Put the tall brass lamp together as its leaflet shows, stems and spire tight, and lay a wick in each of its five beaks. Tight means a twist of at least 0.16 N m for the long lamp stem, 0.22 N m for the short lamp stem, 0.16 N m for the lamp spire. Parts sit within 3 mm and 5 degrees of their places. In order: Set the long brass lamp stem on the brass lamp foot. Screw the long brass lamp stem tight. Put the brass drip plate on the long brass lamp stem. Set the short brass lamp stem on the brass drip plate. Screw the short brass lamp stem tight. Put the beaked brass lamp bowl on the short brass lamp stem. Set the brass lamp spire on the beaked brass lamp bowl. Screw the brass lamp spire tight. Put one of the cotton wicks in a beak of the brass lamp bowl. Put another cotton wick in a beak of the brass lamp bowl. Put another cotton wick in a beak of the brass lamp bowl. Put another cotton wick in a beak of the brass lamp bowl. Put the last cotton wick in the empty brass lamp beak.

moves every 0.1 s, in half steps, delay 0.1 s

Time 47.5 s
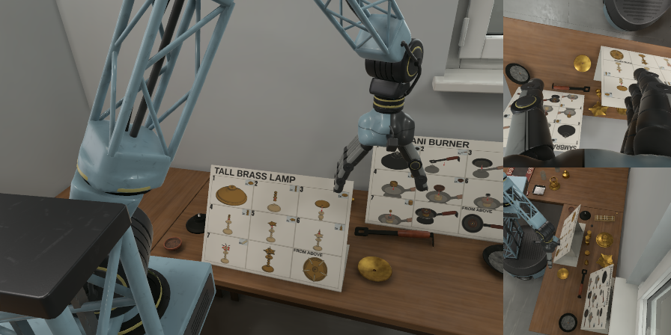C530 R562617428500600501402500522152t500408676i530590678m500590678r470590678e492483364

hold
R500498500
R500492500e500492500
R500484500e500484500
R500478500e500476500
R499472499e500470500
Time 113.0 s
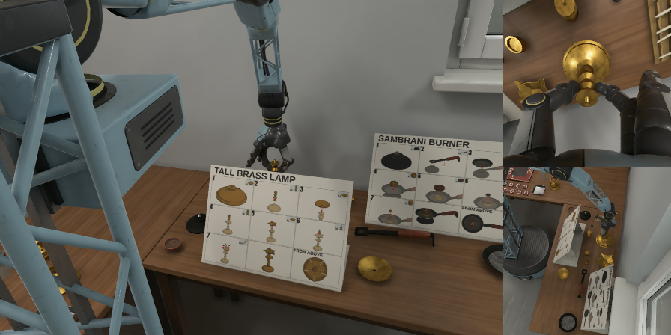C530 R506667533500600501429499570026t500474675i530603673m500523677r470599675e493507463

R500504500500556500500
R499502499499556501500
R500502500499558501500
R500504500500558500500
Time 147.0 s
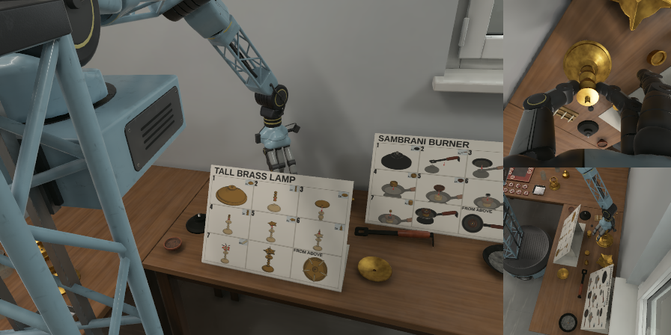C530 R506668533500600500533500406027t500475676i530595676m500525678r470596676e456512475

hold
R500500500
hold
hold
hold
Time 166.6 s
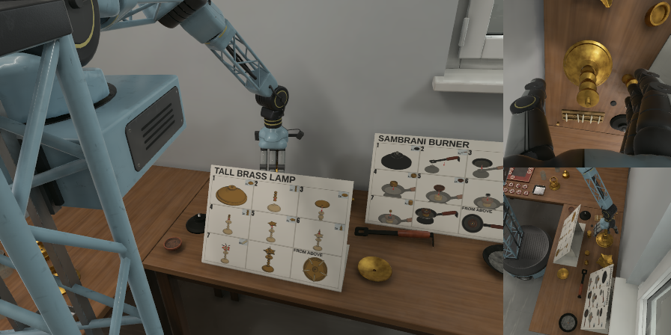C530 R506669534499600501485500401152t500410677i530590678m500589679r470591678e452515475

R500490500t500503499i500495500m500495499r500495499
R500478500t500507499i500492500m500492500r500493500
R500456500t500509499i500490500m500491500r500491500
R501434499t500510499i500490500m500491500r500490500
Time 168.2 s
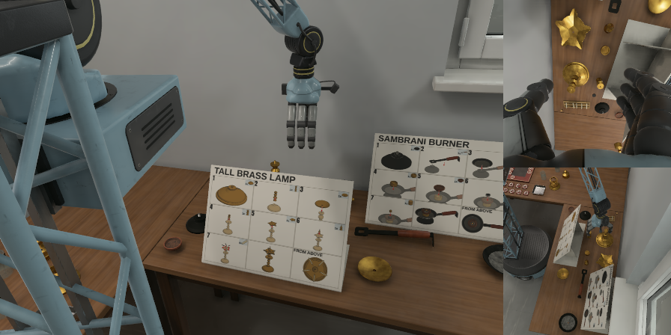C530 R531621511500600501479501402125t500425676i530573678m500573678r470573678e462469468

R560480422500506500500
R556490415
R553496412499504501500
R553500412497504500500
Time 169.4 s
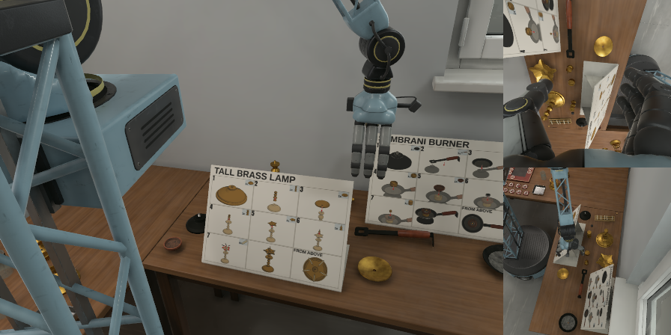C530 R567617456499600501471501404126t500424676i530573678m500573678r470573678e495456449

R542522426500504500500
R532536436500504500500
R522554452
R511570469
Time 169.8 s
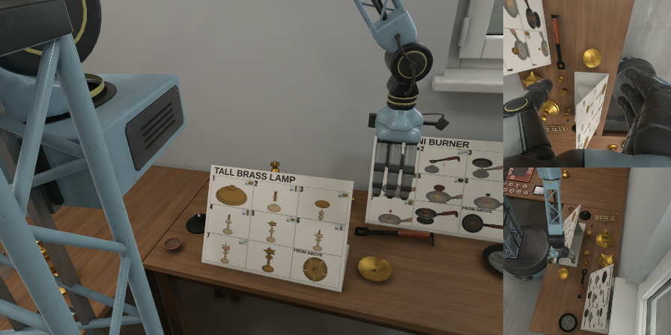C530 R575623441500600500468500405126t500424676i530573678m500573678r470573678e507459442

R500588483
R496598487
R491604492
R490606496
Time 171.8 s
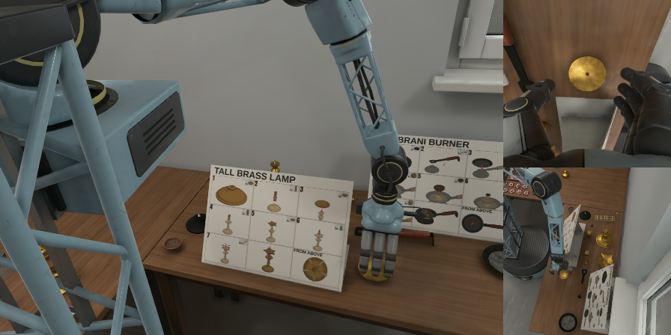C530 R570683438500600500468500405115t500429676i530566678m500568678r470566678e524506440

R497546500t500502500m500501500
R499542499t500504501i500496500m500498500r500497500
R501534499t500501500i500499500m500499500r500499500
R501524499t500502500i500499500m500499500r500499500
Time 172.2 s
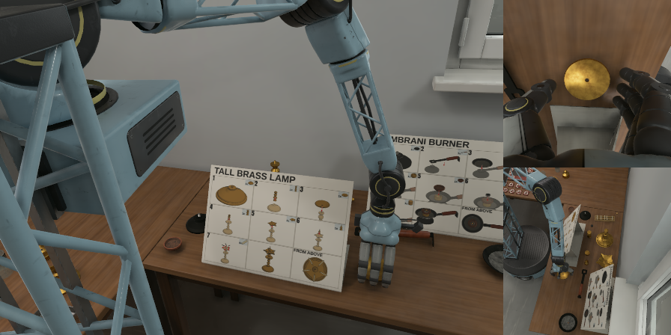C530 R570692438499600500468500405110t500432676i530563678m500566678r470564678e524516439

R500514500i500501500m500499500r500501500
R500506500
hold
Ri500501500
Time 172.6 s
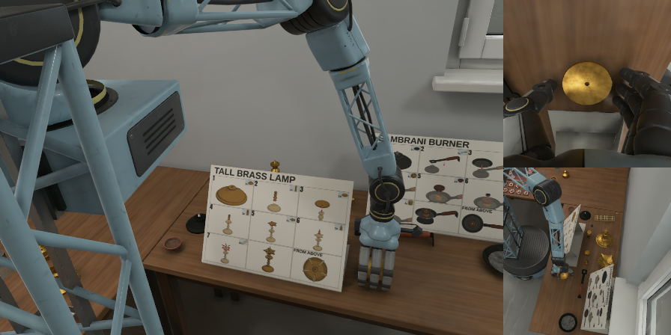C530 R570695438500600500468500405108t500433676i530564678m500565678r470564678e524519439

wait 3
R500500500
R500502500
hold
R500502500
R500502500
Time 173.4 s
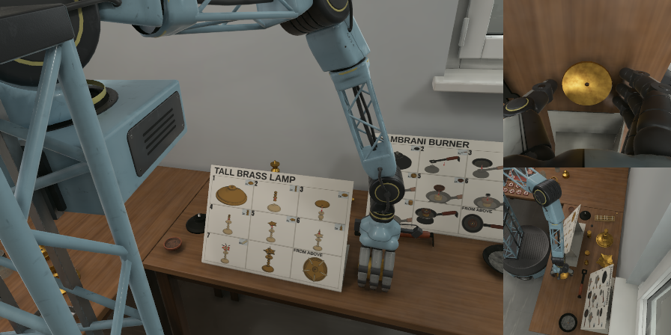C530 R570695438500600500468500405108t500434676i530564678m500565678r470564678e525519438

R500502500
R501502501
R500502500
R500504500
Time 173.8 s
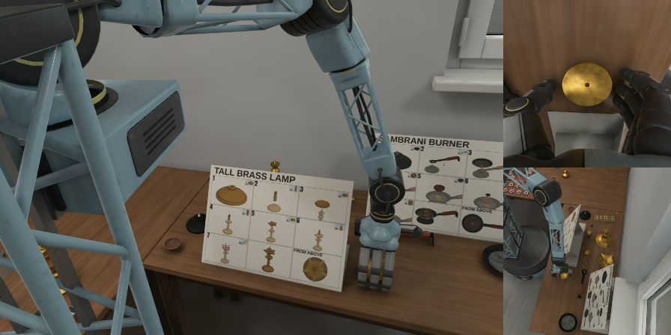C530 R570695438500600500468500405108t500434676i530564678m500565678r470564678e524520439

hold
R500500500
hold
hold
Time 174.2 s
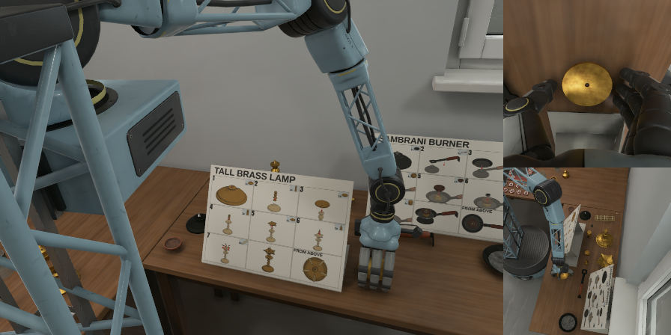C530 R570696438499600500468500405108t500434676i530564678m500565678r470564678e524520439

hold
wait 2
Rt500502500i500498500m500498500r500498500
Rt500505500i500495500m500495500r500495500
Ri500495500r500495500
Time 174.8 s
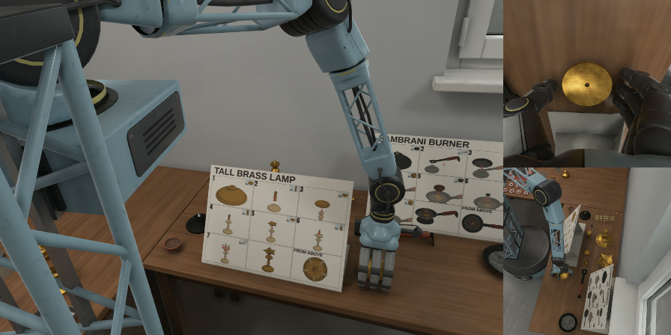C530 R570696438500600500468500405107t500434676i530563678m500564678r470563678e524520439

Ri500495500m500495500r500495500
Rt500502500i500495500m500495500r500495500
Rt500502500i500495500m500495500r500495500
Rt500503500i500495500m500495500r500495500
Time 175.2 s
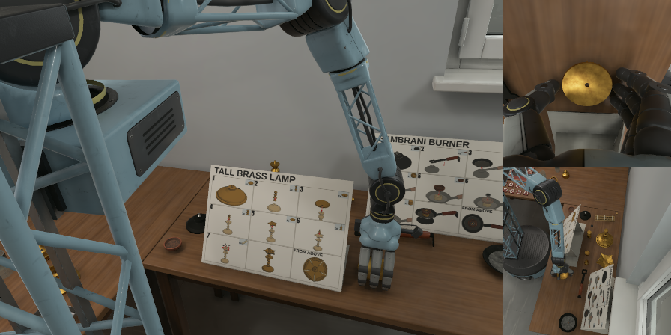C530 R570695438500600500468500405097t500438676i530557678m500559678r470558678e524520439

Rt500504500i500495500m500495500r500495500
Rt500504500i500495500m500495500r500495500
Rt500504500i500495500m500499500r500495500
Rt500504500i500495500r500495500
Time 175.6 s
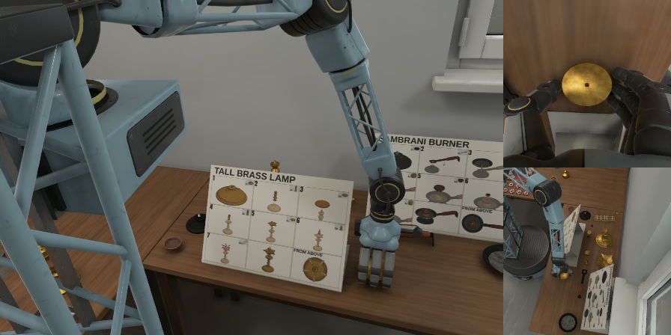C530 R570695437500600500468500405091t500441676i530552678m500556678r470553678e524520439

Rt500499500i500495500r500495500
Ri500495500r500495500
Ri500495500r500495500
Ri500500501r500495500
Ri500501500r500495500
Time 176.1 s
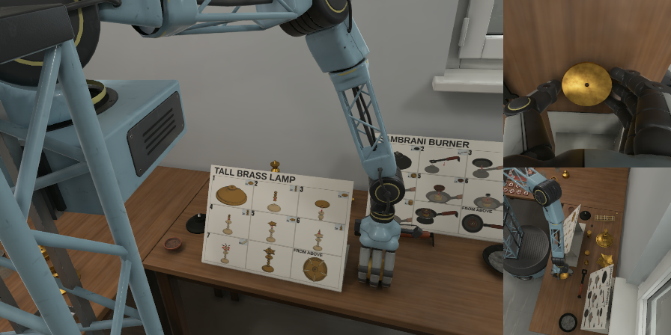C530 R570695437500600500468500405092t500441676i530547678m500556678r470547678e524520439

Rt500501500i500499500r500500501
Rt500507500i500496500m500496500r500498500
Rt500513499i500493499m500494500r500496499
Rt500516499i500492499m500492500r500493499
hold
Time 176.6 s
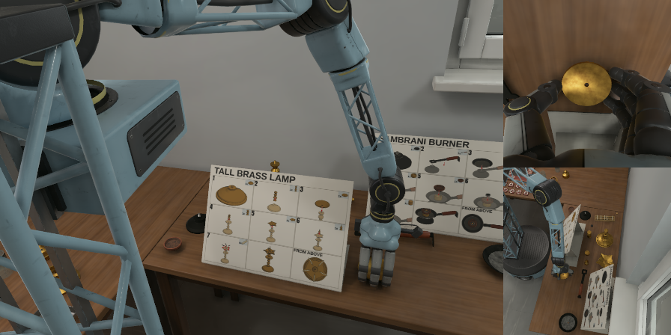C530 R570695438500600500468500405088t500443676i530546678m500554678r470545678e524520439

Rt500515499i500491499m500491500r500491499
R500498500
R500496500
R500490500r500492499
R500486500
R500482500
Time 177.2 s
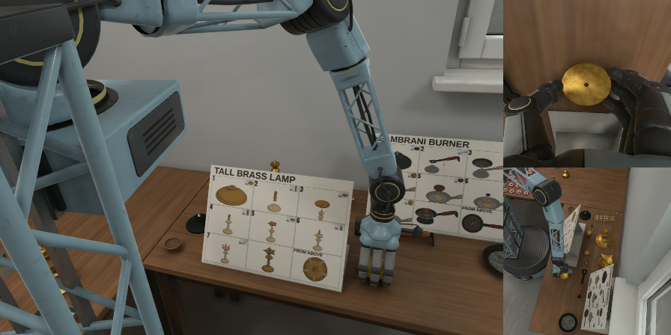C530 R571694438500600500468500405085t500445675i530544678m500553678r470543678e525519438

R501482501t500514499i500491499m500491499r500491499
R503482500t500508500m500493500r500494500
R501484499t500509499i500492500m500491500r500492500
R500500500t500509499i500491500m500491500r500491500
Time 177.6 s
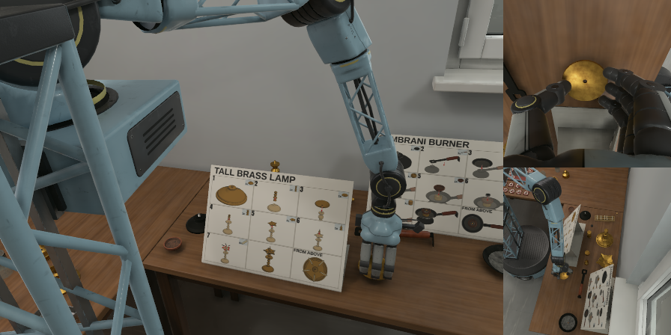C530 R571691438500600501468500405059t500460675i530534677m500543677r470534677e525515439

Rt500510498i500491499m500492499r500491499
Rt500509498i500492499m500493499r500492499
Rt500508499i500493500m500493499r500493500
R499500499t500506500i500494500m500494500r500494500
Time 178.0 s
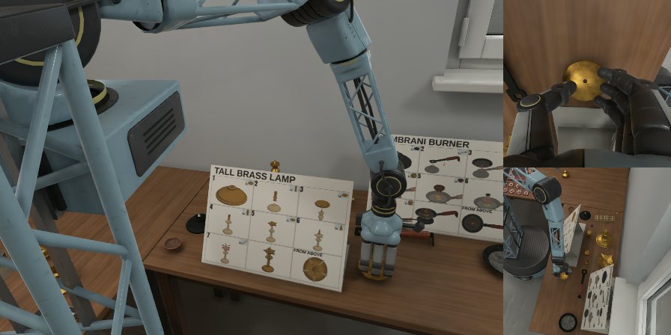C530 R571691438500600500468500405039t500470673i530524676m500533677r470524676e525515439

Rt500494503i500504502m500502501r500504502
Rt500496503i500502502m500501501r500502502
Rt500500502i500498501m500497501r500498501
Rm500496500
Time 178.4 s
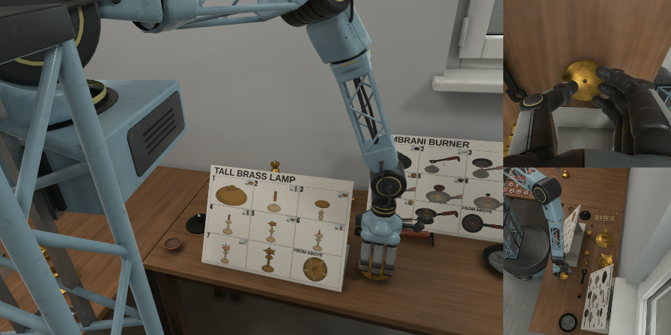C530 R571691438500600500468500405037t500471675i530523678m500531677r470522678e525515439

Rt500504500i500495500m500496500r500495500
Rt500504500i500496500m500496500r500495500
Rt500504500i500496500m500496500r500495500
Rt500504500i500496500m500496500r500495500
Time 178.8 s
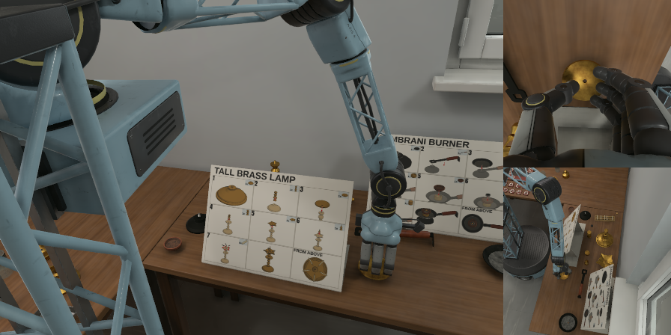C530 R571691438500600500468500405028t500474675i530518678m500526678r470517678e525515439

Rt500504500i500496500m500496500r500495500
Rt500504500i500496500m500496500r500495500
Rt500504500i500495500m500496500r500495500
Rt500504500i500496500m500496500r500496500
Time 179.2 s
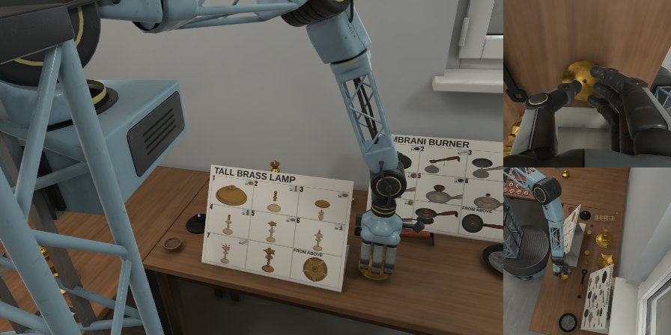C530 R571691438500600500468500405019t500479675i530513678m500521678r470511678e525515439

Rt500504500i500495500m500496500
Rt500504500m500496500
Rt500504500m500496500
Rt500501500i500502500r500503500
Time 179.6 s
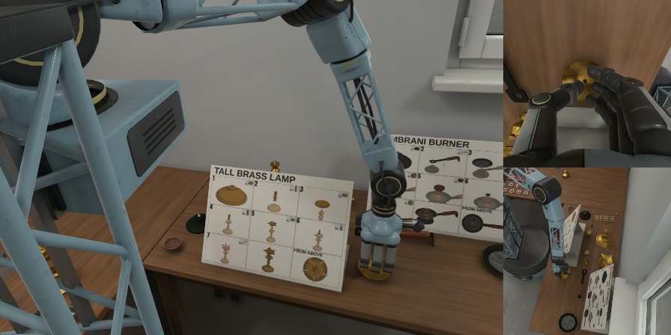C530 R571691438500600500468500405009t500483675i530508678m500516678r470507678e525515439

Rt500496500i500510500m500502500r500510500
Rt500492500i500513500m500506500r500513500
Rt500490500i500514500m500510500r500514500
Rt500489500i500512500m500511500r500512500
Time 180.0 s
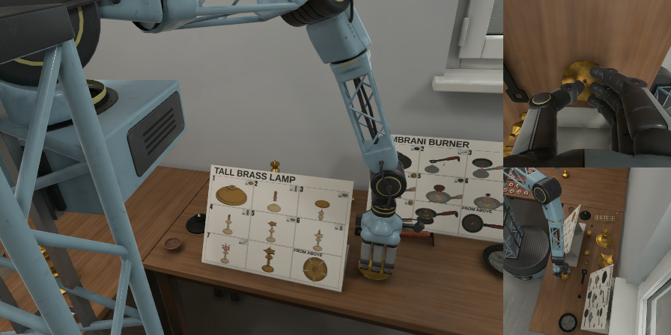C530 R571691438500600500468500405012t500482675i530515678m500516678r470515678e525515439

Rt500488500i500512500m500512500r500512500
Rt500488500i500512500m500511500r500512500
Rt500488500i500512500m500511500r500512500
Rt500488500i500511500m500511500r500511500
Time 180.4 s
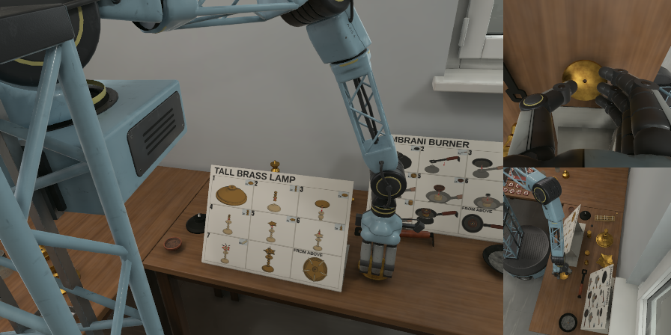C530 R571691438500600500468500405039t500468676i530530678m500530678r470530678e525515439

Rt500488500i500511500m500512500r500511500
Rt500488500i500511500m500512500r500511500
Rt500488500i500512500m500512500r500512500
Rt500488500i500512500m500511500r500512500
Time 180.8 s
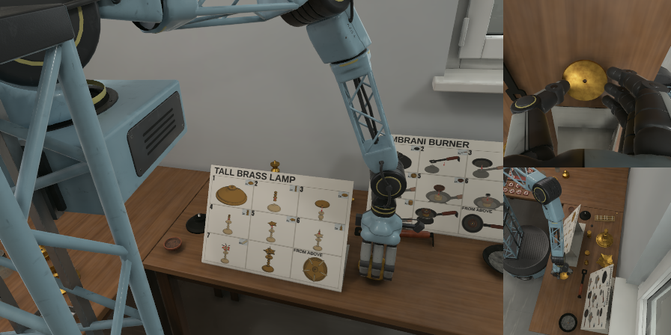C530 R571691438500600500468500405066t500455676i530544678m500544678r470544678e525515439

Rt500488500i500511500m500511500r500511500
Rt500489500i500510500m500510500r500510500
Rr500506500
hold
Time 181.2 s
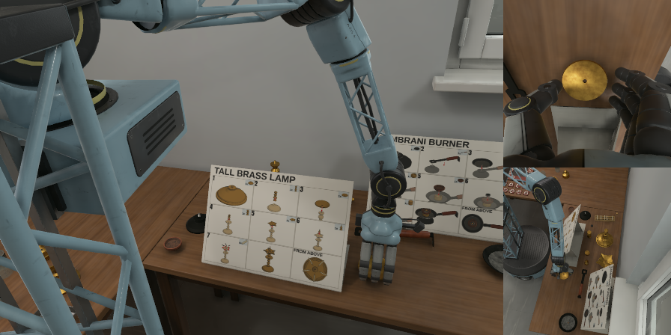C530 R571691438500600500468500405093t500441676i530558678m500558678r470558678e525515439

Ri500501500
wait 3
R499502501
R500506503
R500510503497500500500
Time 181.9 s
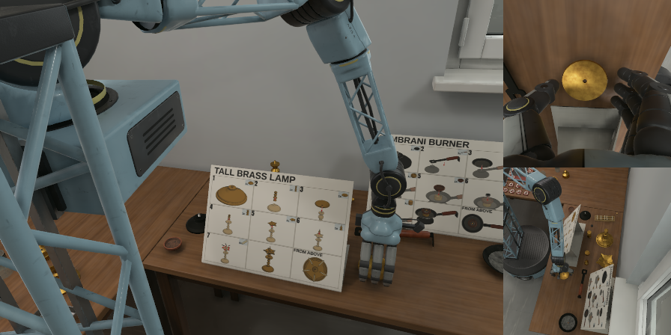C530 R571691438500600500468500405100t500437676i530561678m500561678r470560678e525515439

R500512503496500501500
R499512504
R499512501
R500512500
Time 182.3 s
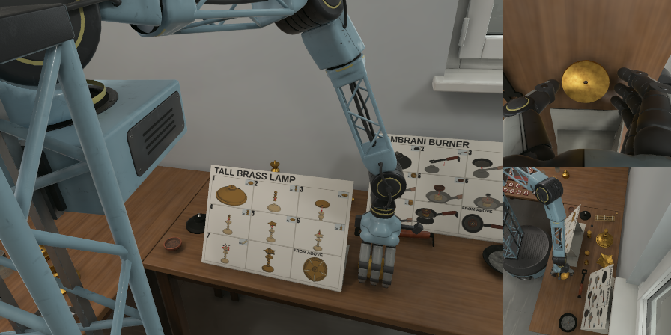C530 R571693438499600498468498405100t500437676i530561678m500561678r470560678e522519441

R500510500
hold
hold
hold
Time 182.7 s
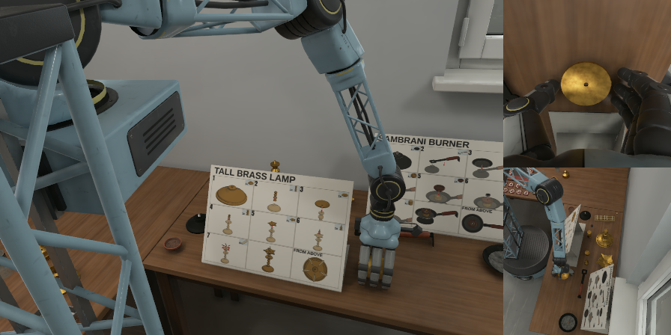C530 R571695438499600498468498405100t500437676i530561678m500561678r470560678e522521441

hold
R500502500
hold
R500502500
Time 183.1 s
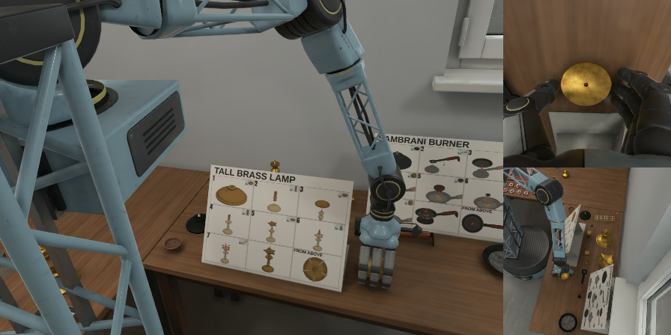C530 R571696438499600498468498405100t500437676i530561678m500561678r470560678e522521441

R500502500
R500504500
hold
R499506499
hold
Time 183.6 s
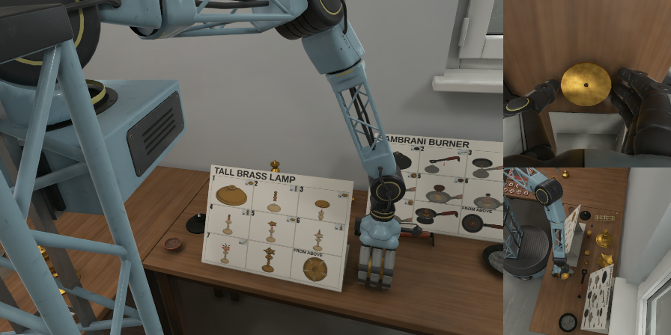C530 R571696438499600499468499405101t500437676i530561678m500561678r470561678e522521440

Rr500501500
hold
Rt500499501
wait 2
Rt500504500i500497500m500496500r500497500
Rt500505500i500495500m500495500r500495500
Rm500495500
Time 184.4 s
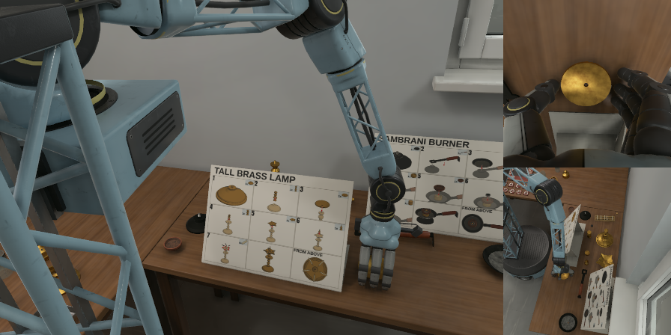C530 R571696438499600499468499405100t500437676i530561678m500560678r470560678e523521440

Ri500495500m500495500r500495500
Ri500495500m500495500r500495500
Rt500505500i500495500m500495500r500495500
R499506499i500495500m500495500r500495500
Rt500506500i500495500m500495500r500495500
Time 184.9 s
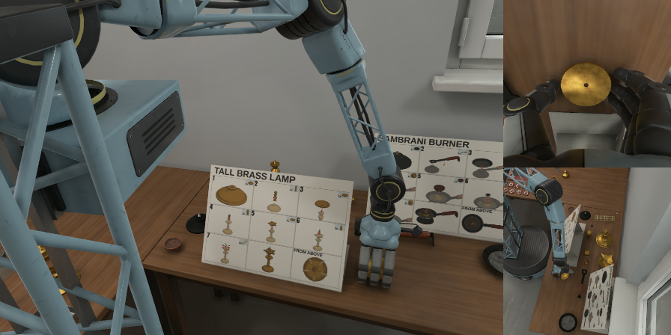C530 R571696438499600499468499405091t500439676i530554678m500554678r470554678e522521440

Rt500506500i500495500m500500501r500495500
Rt500506500i500495500r500495500
Rt500501500i500495500r500495500
Ri500495500r500495500
Ri500495500r500495500
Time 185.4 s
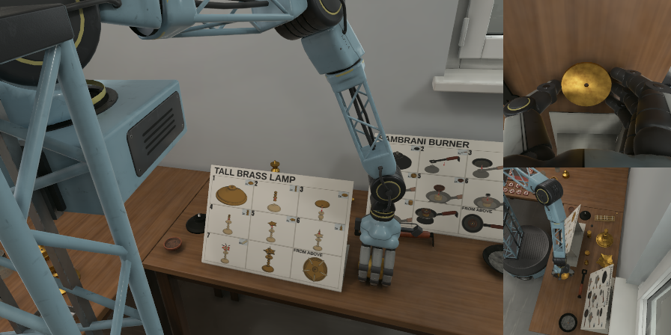C530 R571696439499600499468498405090t500441676i530548678m500554678r470549678e522522441

Ri500495500r500495500
Ri500500501r500495500
Ri500501500r500495500
Rt500509500i500496500m500496500r500497500
Rt500518499i500492499m500492499r500494499
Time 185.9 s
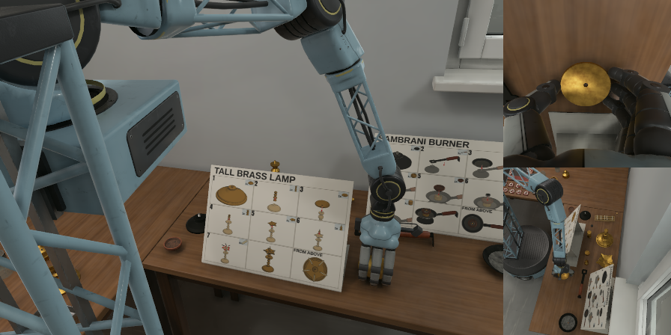C530 R571696438499600498468498405090t500440675i530545678m500553678r470543678e522522441

Rt500526498i500488498m500488499r500490498
Rt500524498
Rt500525498i500487498m500487499r500488498
Rr500488499
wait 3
R499504499
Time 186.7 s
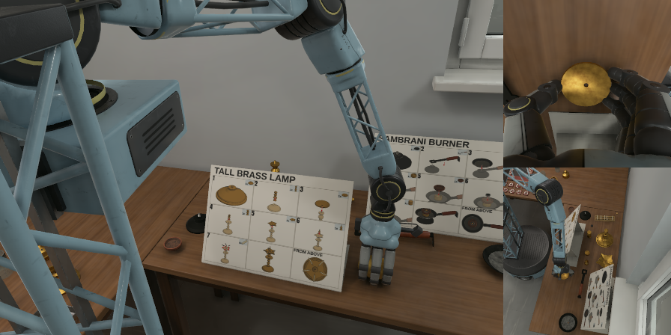C530 R571696438499600499468498405086t500443675i530544678m500552678r470542678e522522441

hold
R500502500
R500500500
hold
R499498499
R499496499
hold
R500494500
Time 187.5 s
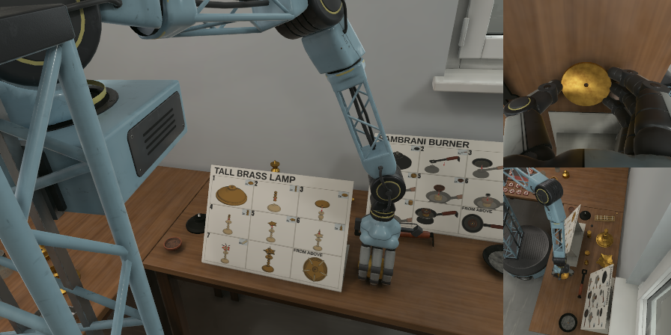C530 R571695438499600499468498405086t500443676i530543678m500552678r470543678e522521441

R497496500
R497500500
R497502500t500520497i500487499m500486499r500487498
R500496500t500516497i500487499m500488499r500488498
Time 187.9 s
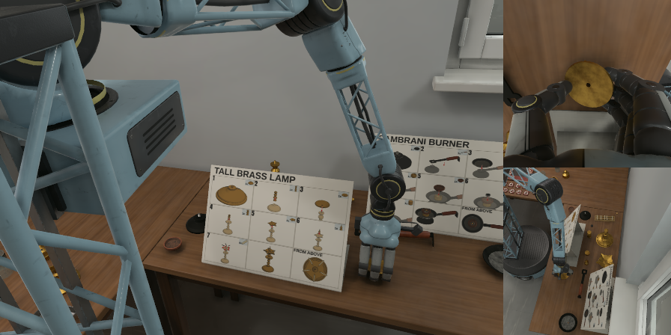C530 R571695438499600499468498405054t500463674i530533676m500540677r470532677e522520440

R500494500t500515497i500486499m500487499r500487499
R500496500t500512497i500488499m500489499r500488499
R500500500t500510498i500489499m500490499r500489499
Rt500509498i500490499m500491499r500490499
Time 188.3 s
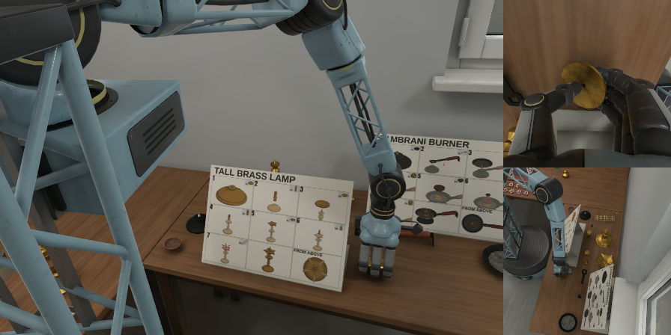C530 R571694438499600499468498405023t500480671i530518676m500526676r470517675e522519441

Rt500508499i500491499m500492499r500491499
Rt500508498i500491498m500492498r500491498
Rt500509498i500491498m500491499r500491498
Rt500510497i500491497m500491498r500491497
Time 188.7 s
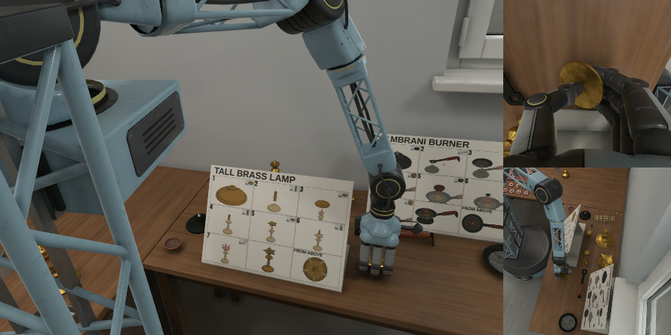C530 R571693438499600499468499405017t500482671i530513676m500522676r470513676e523519440

R501504499i500491497m500491498r500491497
R501504496t500511497i500491497m500491498r500491497
R504504490i500491497
R508504483
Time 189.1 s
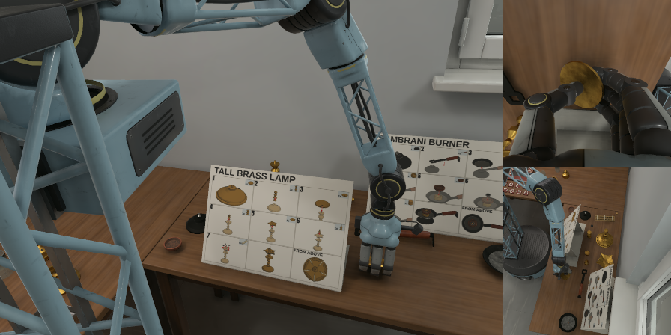C530 R571693438500600500468500405015t500482672i530512677m500520677r470512677e523518440

R510504476
R510506473
R511506472
R513506470
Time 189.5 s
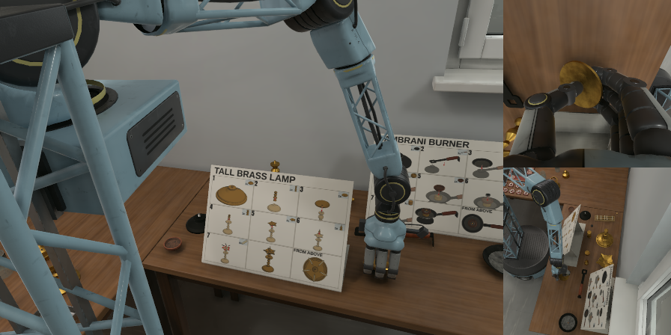C530 R573693434500600500469500405015t500481673i530511677m500519677r470511677e526518437

R513506467
R511506469
R508506469
R508506469
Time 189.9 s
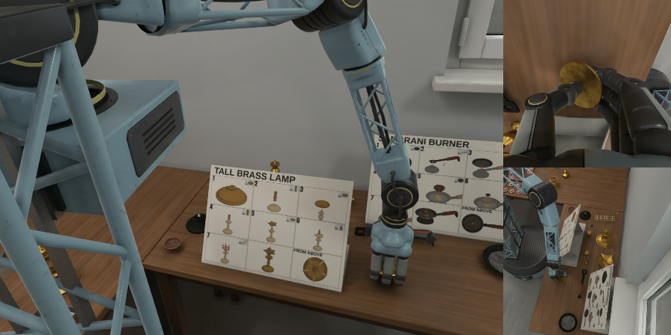C530 R576693429500600500469500405015t500481673i530511677m500519677r470511677e530517433

R508506469
R506506469
R504506467
R504506467
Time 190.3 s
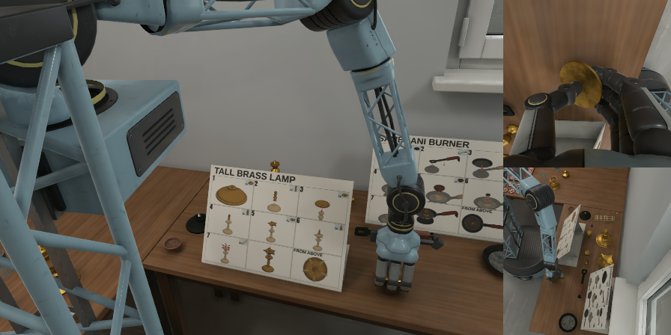C530 R577693423500600500469500405015t500481673i530511677m500519677r470511677e533517429

R503506469
R501506467
R501506467
R503506469
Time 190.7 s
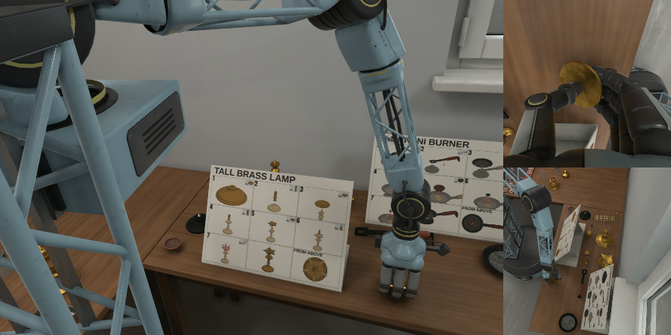C530 R578693418500600500468500405015t500481673i530511677m500519677r470511677e536516425

R503506469
R503506469
R501506470
R503506472
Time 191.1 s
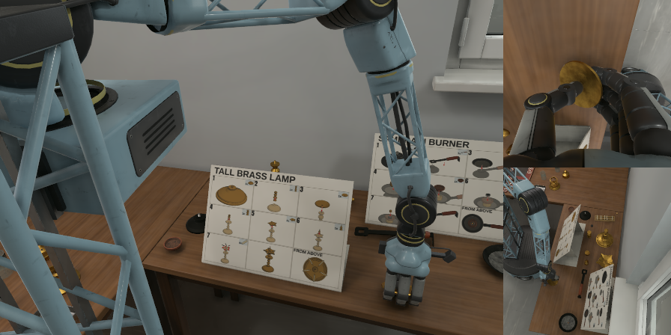C530 R579693412500600500469500405015t500481673i530511677m500519677r470511677e539515420

R500506477
R500506483
hold
hold
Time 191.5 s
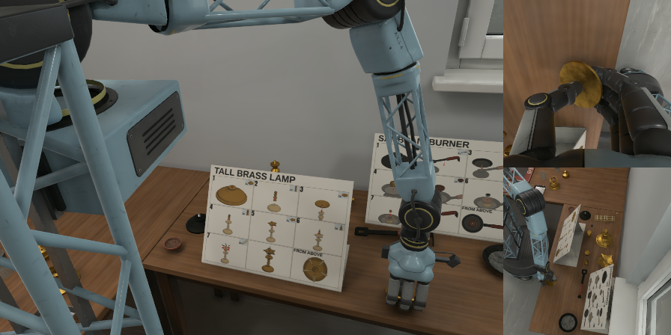C530 R580693409500600500469500405015t500481673i530511677m500519677r470511677e542515417

hold
R497506492
R494506489
R493506484
R491506483
R490506482
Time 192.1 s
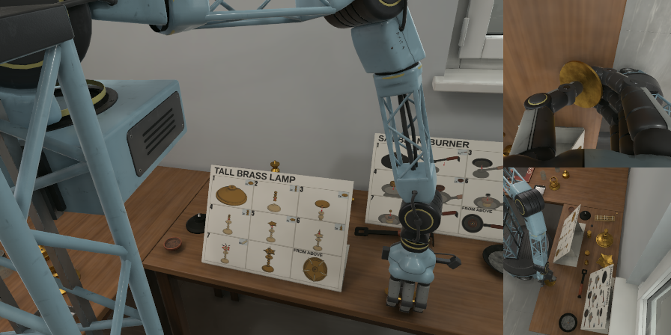C530 R580693408500600500468500405015t500481673i530511677m500519677r470510677e542514416

R491506483
R493506484
R494506486
R494506489
